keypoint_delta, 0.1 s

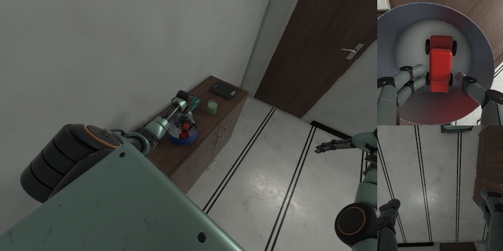R 571 485 227, 0 100 0, -76 0 65, 126, tips 0 -75 146, 12 74 147, -12 74 147. L -24 708 564, -1 100 0, 98 1 -19, 48, tips 0 33 146, 12 -32 147, -12 -32 147. Camera 788, 0 78 63, 100 0 0

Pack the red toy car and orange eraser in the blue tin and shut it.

R500500500499500500499500500 L499450502503499489499500510t500500500i500499500m500499500
